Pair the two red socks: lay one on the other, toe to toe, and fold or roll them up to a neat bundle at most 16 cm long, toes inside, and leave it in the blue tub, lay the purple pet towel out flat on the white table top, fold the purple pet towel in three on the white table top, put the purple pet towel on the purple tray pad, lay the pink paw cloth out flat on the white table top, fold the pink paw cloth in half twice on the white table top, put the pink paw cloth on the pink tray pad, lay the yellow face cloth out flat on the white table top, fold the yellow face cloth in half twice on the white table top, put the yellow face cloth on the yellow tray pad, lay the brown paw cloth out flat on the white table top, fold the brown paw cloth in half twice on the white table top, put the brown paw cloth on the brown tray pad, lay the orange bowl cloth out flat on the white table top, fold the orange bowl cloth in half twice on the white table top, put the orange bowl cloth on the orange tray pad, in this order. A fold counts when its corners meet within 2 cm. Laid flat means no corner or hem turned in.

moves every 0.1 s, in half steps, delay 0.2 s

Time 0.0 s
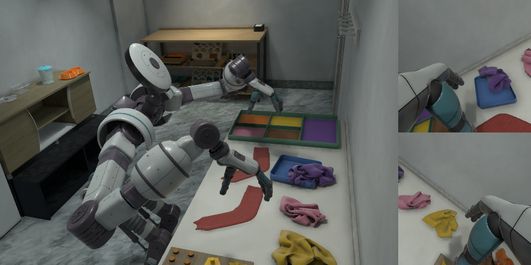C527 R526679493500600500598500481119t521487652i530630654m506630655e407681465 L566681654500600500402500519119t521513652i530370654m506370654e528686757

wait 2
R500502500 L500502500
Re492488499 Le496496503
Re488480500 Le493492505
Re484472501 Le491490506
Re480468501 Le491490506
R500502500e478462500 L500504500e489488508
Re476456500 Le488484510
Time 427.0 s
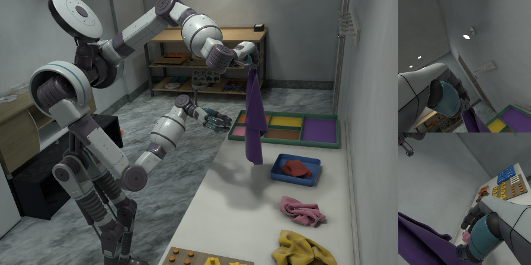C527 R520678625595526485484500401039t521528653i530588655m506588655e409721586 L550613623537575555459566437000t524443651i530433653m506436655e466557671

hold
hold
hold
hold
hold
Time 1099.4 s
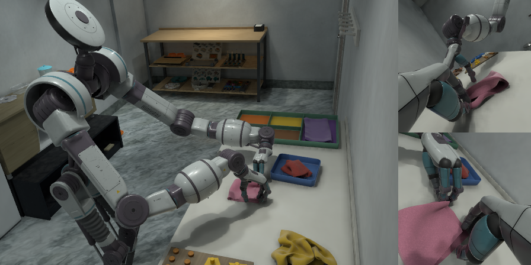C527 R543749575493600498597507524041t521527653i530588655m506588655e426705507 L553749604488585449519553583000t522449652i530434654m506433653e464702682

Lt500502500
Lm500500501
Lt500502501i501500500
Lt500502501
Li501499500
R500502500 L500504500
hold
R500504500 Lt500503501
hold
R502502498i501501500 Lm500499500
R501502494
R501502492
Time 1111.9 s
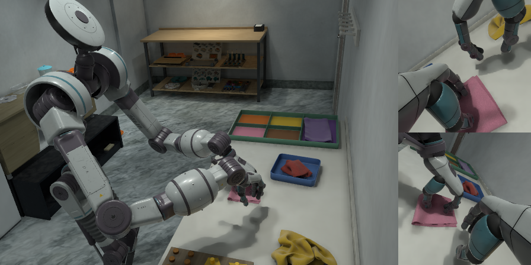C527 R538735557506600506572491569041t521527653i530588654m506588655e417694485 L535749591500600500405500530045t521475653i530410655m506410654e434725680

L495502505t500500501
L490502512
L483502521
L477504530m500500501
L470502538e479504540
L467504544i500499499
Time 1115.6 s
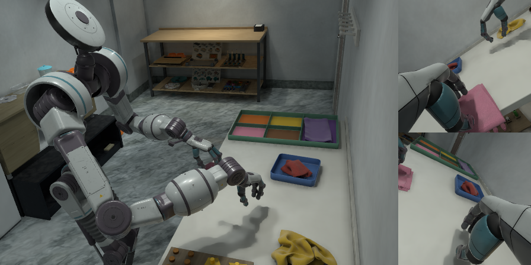C527 R538735557506600506572491569041t521527653i530588654m506588655e417695484 L495741636531595491410532528052t521478653i530406655m506406655e375718730

L463514510491500469500m500499500
L464518512491500469500t500502500i500498500m500498500
L465522510491500469500
L473530509491498471500
L481536505491498473500
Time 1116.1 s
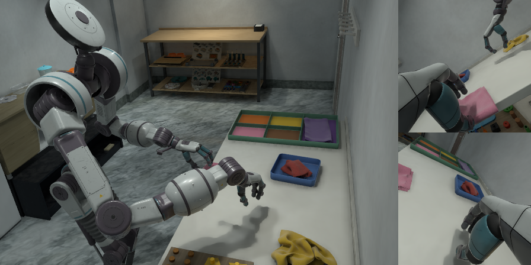C527 R538735557506600506572491569041t521527653i530588654m506588655e417695484 L487743639555582483422557525057t521480653i530403655m505403655e344717723

L489536504494500479500
L492534501495500485500
L500528500
L508522497
L519514495
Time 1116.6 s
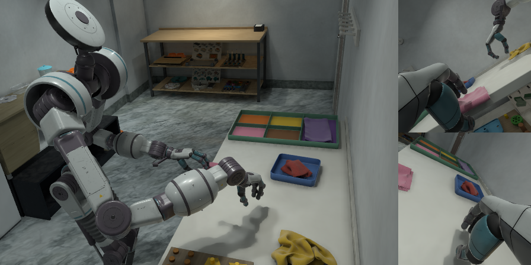C527 R538735557506600506572491569041t521527653i530588654m506588655e417695484 L484751639567571479432570521057t521481653i530403655m505403655e327719702

L523510494500500500500m500501500
L525504494
L523500494t501498500i500502500m500502500
L513498496t501499500i500501500m500501500
L502498500t501493499i500505499m500503499
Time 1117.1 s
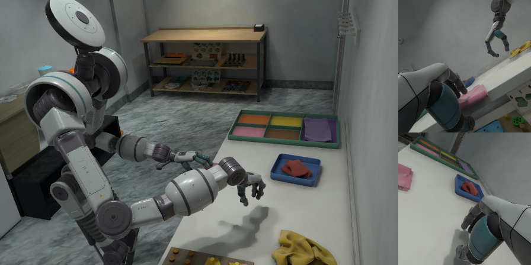C527 R538735557506600506572492569041t521527653i530588654m506588655e417695484 L490753638568571479432571521057t521480653i530403655m505404655e332723701

L496496501t500499500i500502500m500502500
L496496501t500497500i500505500m500505500
L496494501t500495500i500506500m500507500
L496492501t500491500i500510500m500510500
L494490503t500490500i500511500m500511500
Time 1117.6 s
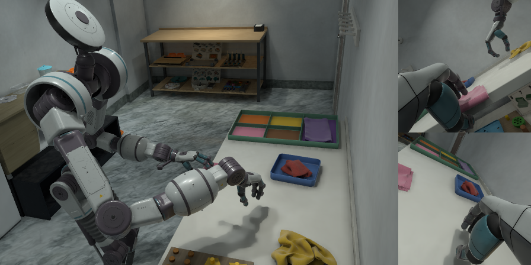C527 R538735557506600506572491569041t521527653i530588654m506588655e417695484 L490752638567571479432571521046t522476653i530409655m506409655e332722702

L494492503t500491500i500510500m500510500
L494494501t500491500i500505500m500505500
L496494501t500491500i500505500m500505500
L498494500t499492500i500505500m500505500
L498494500t499497500i500506500m500505500
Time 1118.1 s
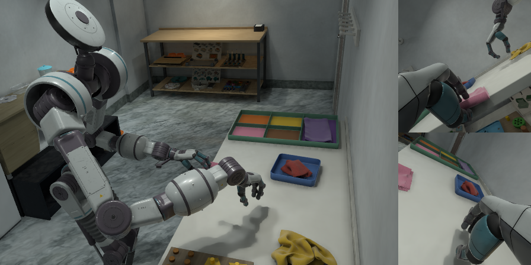C527 R538735557506600506572491569041t521527653i530588654m506588655e417695484 L488750638567571479432571521020t522462653i530422655m506421655e331721703

L500496500t500497500i500506500m500506500
L502498500t500497500i500506500m500506500
L504498499i500506500m500506500
L504498499t500496500i500506499m500506499
L504498499t500496500i500507499m500506499
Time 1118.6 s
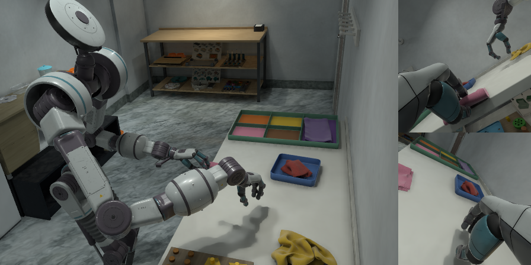C527 R538735557506600506572491569041t521527653i530588654m506588655e417695484 L489749638567571479432571521005t521456653i530431655m506430655e332721704

Lt500495500i500506500m500506500
Lt500498500i500506500m500506500
Lt500494499m501503499
Lt502480494i499512495m501507496
Lt503467488i498518492m501510494
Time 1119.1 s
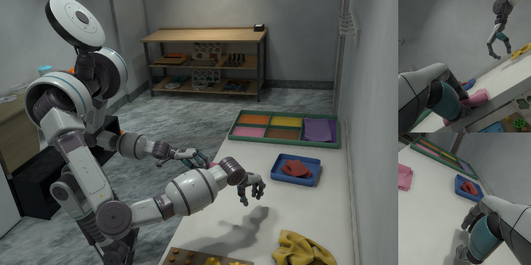C527 R538735557506600506572491569041t521527653i530588654m506588655e417695484 L489749638567571479432571521002t521458655i530437655m505435656e332721704

Lt504461484i498523489m501513493
hold
Lt506464485
hold
hold
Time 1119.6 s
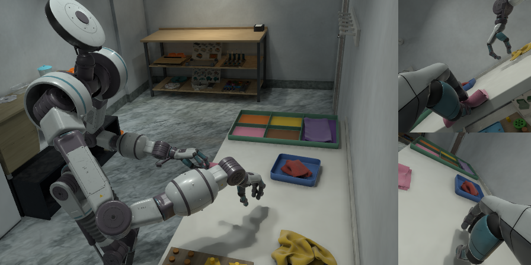C527 R538735557506600506572491569041t521527653i530588654m506588655e417695484 L489749638568571479432571521000t521455654i530436655m506435655e332721704

hold
L502494500
L504486499
L506476499e516496522
L508470499
L512464498
L511464496
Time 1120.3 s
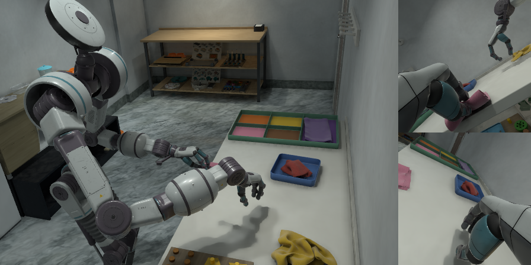C527 R538735557506600506572491569041t521527653i530588654m506588655e417694484 L490744638568571479432571521000t522455654i531436655m506435655e335721707

L515462493
L515464495
L517466495
L515470495
L513474496
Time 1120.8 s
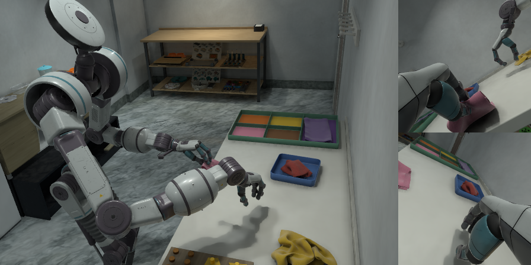C527 R538735557506600506572492569041t521527653i530588654m506588655e417694484 L494735637567571479432570521000t522455654i531436655m506435655e342721713

L510482496
L506490499
hold
hold
hold
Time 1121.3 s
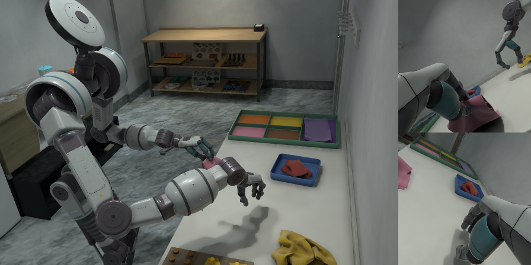C527 R538735557506600506572491569041t521527653i530588654m506588655e417694484 L496731636567571479432571521000t522455654i531436655m506435655e346722715

hold
L496504501
L492510501
L488514502
L488518502
L488522502
L490526504
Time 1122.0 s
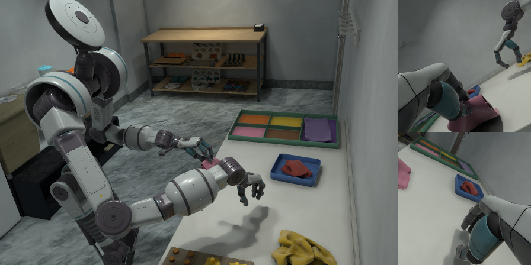C527 R538735557506600506572491569041t521527653i530588654m506588655e417694484 L494733636567571479432571521000t522455654i531436655m506435655e343721713

L496528501
L500528500
L504526499
L506524499
L510522498500500502500
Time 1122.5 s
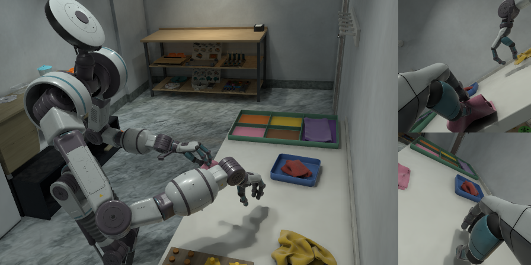C527 R538735557506600506572491569041t521527653i530588654m506588655e417694484 L493740637567571479432571521000t522455654i531436655m506435655e339722709

L514520498501500504500e524504512
L519514495501500506500
L521512494503500506500
L521506494503500506500
L515504495i498523490
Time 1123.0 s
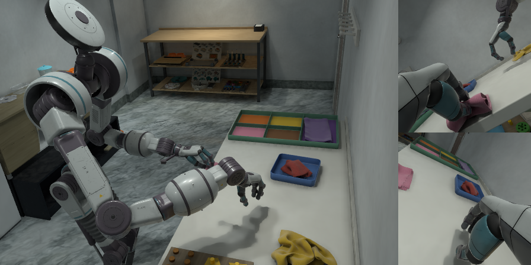C527 R538736557506600506572492569041t521527653i530588654m506588655e417695484 L497745636565573480430569521000t522455654i531436655m506436655e345724711

L510500496t502473490i498516493m501507496
L502500498t500489496i499500499m500498498
Lt500500499i501492500m500492500
Lt500502499i501489501m500492500
Li501493499m500494501
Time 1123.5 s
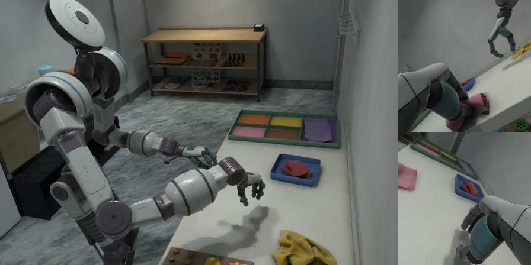C527 R538735557506600506572492569041t521527653i530588654m506588655e417695484 L499746635564574480429567522000t522454654i529434655m506434654e349724712

Li500498499m500497500
Lm499500500
Lt500502500i499500500m500499500
L500498500500500502500t500504500i500497500m500497500
L498496500501500504500t500502500i500499500m500498500
L498492500501500508500t500505500i500496500m500496500
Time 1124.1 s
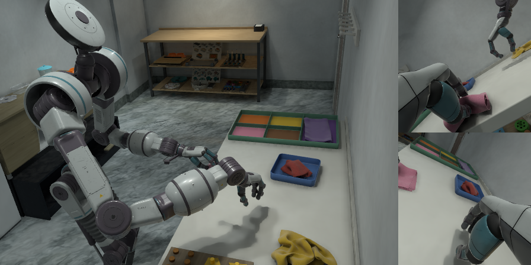C527 R538735557506600506572491569041t521527653i530588654m506588655e417695484 L499746635564574480429567522010t521457653i530427655m506427655e349724712

L500492500502500510500t500502500i500498500m500498500
L500492502504500510500t500505500i500495500m500495500
L496492501504500511500t500501500i500499500m500499500
L492490501505500515500t500504500i500496500m500496500
L488492502505500519500t500502500i500498500m500499500
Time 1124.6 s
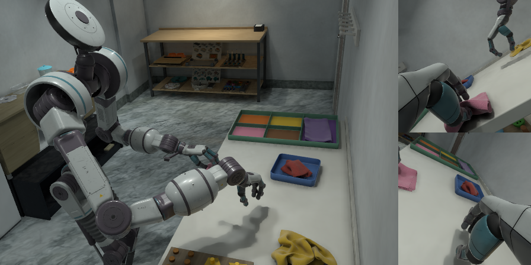C527 R538735557506600506572492569041t521527653i530588654m506588655e417695484 L499744635558579482424561523021t521462653i530422654m506421655e355722720

L486492498505500519500t500505500i500495500m500495500
L485492497505500519500t500501500i500499500m500499500
L487490494505500517500t500504500i500496500m500496500
L488488492504502513500t500506500i500494500m500494500
L490490492504502510500t500509500i500491500m500491500
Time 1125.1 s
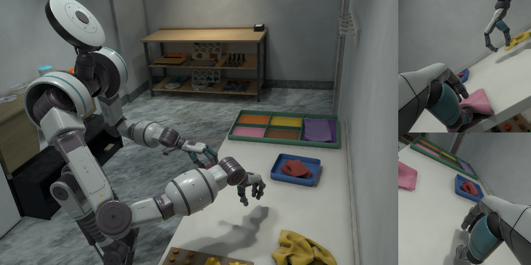C527 R538735557506600506572492569041t521527653i530588654m506588655e417695484 L495742635545588486415547526029t521466653i530418654m506418655e365719728

L495494495503500508500
hold
Li500499500
hold
hold
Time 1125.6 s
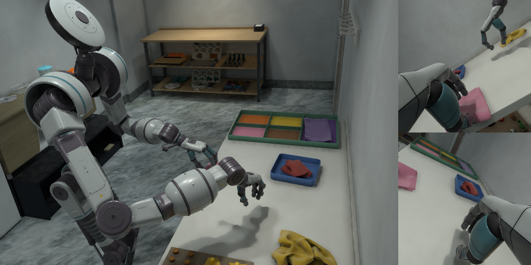C527 R538736557506600506572492569041t521527653i530588654m506588655e417695484 L493741634539591488413540527046t521475653i530409655m506408655e368718729

R492500514500498500500
R486500527
R479500544498496502500
R475500553
R472500562498496502500
R471502564496494503500
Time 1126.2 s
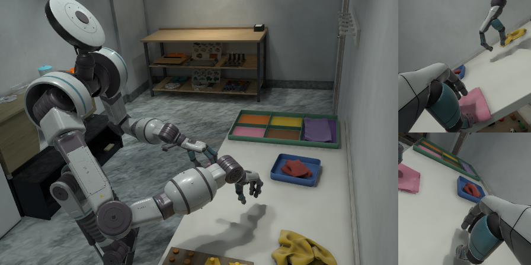C527 R535735564505600505571493570041t521527653i530588654m506588655e418696486 L493741634539591488413540527047t521475653i530409655m506408655e368718729

R471502566496494503500
R473504564498494502500
R474504561498494502500
R474504561497496505500
R476504561497496505500
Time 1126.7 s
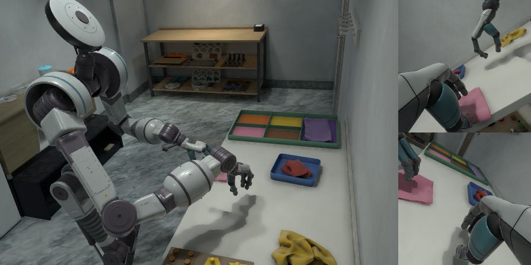C527 R527736580503600503567495574041t521527653i530588654m506588655e420699492 L493741634539591488413540527047t521475653i530409655m506408655e368718729

R476504561498494502500
R477506557498494502500
R478508559498494502500
R481512556496494503500
R481520556494494503500
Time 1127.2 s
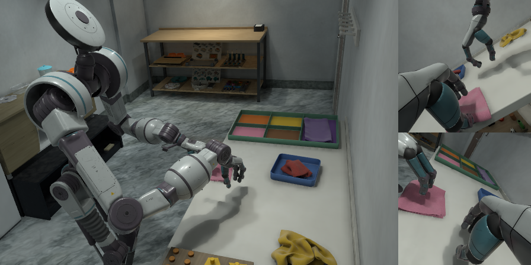C527 R521738596500600501564499577041t521527653i530588654m506588655e424702500 L493741634539591488413540527047t521475653i530409655m506408655e368718729

R483530554495494505500
R486534547497494505500
R490532536496496503500
R493524528498498500500
R495518515498498500500
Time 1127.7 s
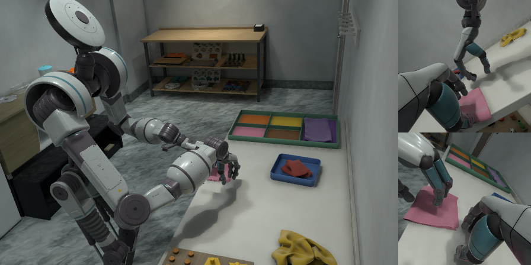C527 R516744609497600497560504580041t521527653i530588654m506588655e427705509 L493741634539591488413540527047t521475653i530409655m506408655e368718729

R497516505
R500510500
R500508500
R500504500
R500504500
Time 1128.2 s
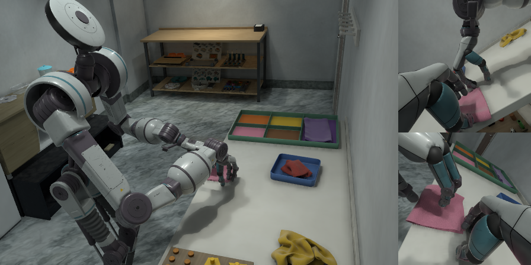C527 R516748612497600495559506581041t521527653i530588654m506588655e427707510 L493741634539591488413541527047t521475653i530409655m506408655e368718729

R501502496
R505502493
R512502488
R515502483
R519502478
